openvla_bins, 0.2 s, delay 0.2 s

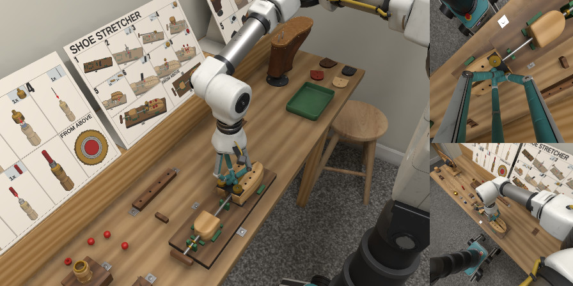R 36 107 995, 1 72 70, -98 -13 15, 14, tips 0 1 195, -18 -4 188, 1 -20 190. Base. Camera 835, 0 -72 -69

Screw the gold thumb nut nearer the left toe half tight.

131 128 127 128 128 128 57 128 128 128 127 127 128 128 127 128 128 128 128
